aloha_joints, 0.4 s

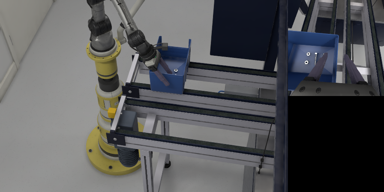R joints 2 3 24 101 39 37 105, 456 77 1001, 37 37 -85, 70 -71 0, 56. Camera 1560 -673 2410, -57 33 -75, 54 84 -5
[0.028, 0.053, 0.411, 1.754, 0.689, 0.637, 1.831, 0.70]

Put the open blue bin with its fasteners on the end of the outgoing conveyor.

[0.026, 0.061, 0.439, 1.760, 0.727, 0.603, 1.785, 0.70]
